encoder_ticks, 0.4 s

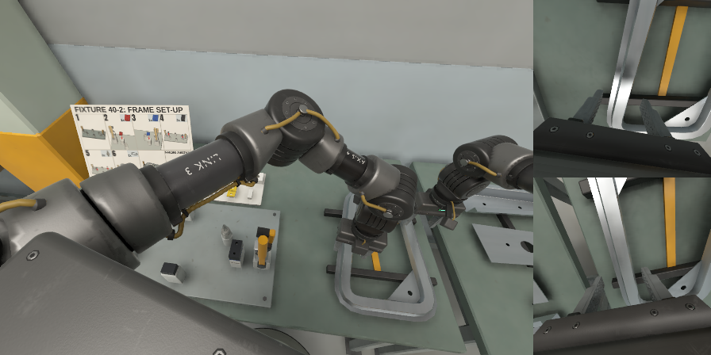R joints 83 22 -108 59 -69 4 -66, 623 -276 90, 0 0 -100, -26 97 0, 66. L joints 87 -18 -119 73 -63 5 8, 453 -93 87, 0 0 -100, 7 -100 0, 66. Torso joints 828. Base. Head 22 50. Camera 122 29 719, 60 24 -77, 38 -93 0
2987,2301,823,2718,1263,2097,1293,66,3033,1838,697,2878,1335,2101,2134,66,828,0,0,2048,2299,2616

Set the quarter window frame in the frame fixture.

2966,2291,818,2694,1281,2095,1284,66,3009,1831,680,2850,1348,2095,2119,66,828,0,0,2048,2298,2616
